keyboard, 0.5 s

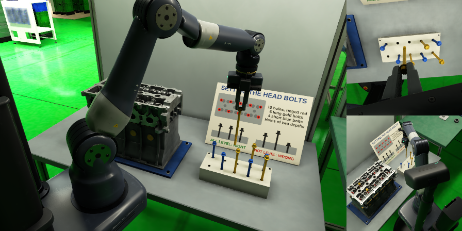R 243 406 812, 0 100 0, 98 0 -20, 12. Base. Camera 718, 1 48 88, 100 -1 0

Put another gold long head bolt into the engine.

> a80 r80 w43 x12
